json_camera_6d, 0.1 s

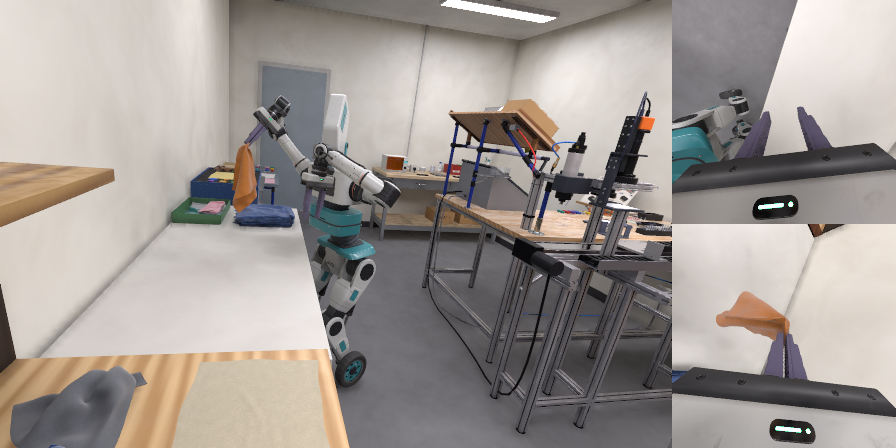R -407 -377 1564, -57 78 -25, -58 -60 -55, 4. L -101 -36 1373, -20 96 20, -76 -2 -65, 50. Base. Camera 1455, 9 -95 -29
{"right": {"position": [-0.407, -0.377, 1.564], "rotation": [0.580, 0.172, -0.796, -0.578, -0.602, -0.552], "gripper": 0.004}, "left": {"position": [-0.101, -0.036, 1.373], "rotation": [0.618, 0.285, -0.733, -0.760, -0.021, -0.649], "gripper": 0.050}, "base": [0.000, 0.000, 0.000]}

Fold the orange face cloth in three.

{"right": {"position": [-0.407, -0.377, 1.564], "rotation": [0.578, 0.172, -0.797, -0.579, -0.603, -0.550], "gripper": 0.000}, "left": {"position": [-0.101, -0.036, 1.373], "rotation": [0.618, 0.286, -0.733, -0.760, -0.024, -0.650], "gripper": 0.050}, "base": [0.013, -0.001, -0.067]}
